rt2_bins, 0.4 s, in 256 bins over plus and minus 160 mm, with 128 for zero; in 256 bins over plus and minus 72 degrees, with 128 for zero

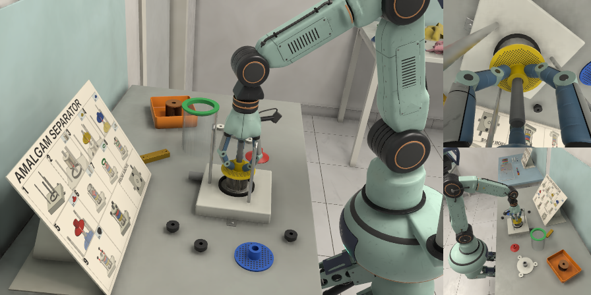R 374 53 104, 0 0 -100, 13 99 0, 22, tips 0 -19 146, 17 10 146, -17 10 146. Base. Camera 488 968 685, -6 -86 -51, -100 3 7

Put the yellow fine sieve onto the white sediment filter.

0 128 128 174 128 128 128 177 128 119 128 135 133 128 121 133 128 128 128 128
